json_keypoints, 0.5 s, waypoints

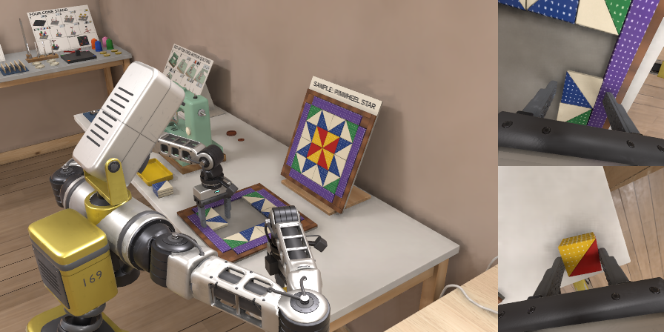R 299 -298 827, 0 0 -100, -40 -92 1, 55. L 414 96 809, 0 0 -100, -98 19 0, 74. Base. Camera -389 -931 1658, 60 65 -46, 72 -70 -4
{"right": {"points": [298.9, -297.0, 947.2, 313.5, -263.2, 827.0, 283.7, -332.0, 827.4]}, "left": {"points": [414.4, 96.7, 929.4, 367.9, 105.2, 809.5, 460.1, 87.0, 809.3]}, "base": [0.0, 0.0, 0.000]}

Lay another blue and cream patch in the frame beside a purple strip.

{"right": {"points": [313.4, -275.1, 963.4, 326.7, -243.6, 843.4, 300.1, -307.3, 843.5]}, "left": {"points": [414.8, 114.0, 963.3, 368.4, 123.0, 843.4, 460.4, 104.0, 843.2]}, "base": [0.0, 0.1, 0.000]}
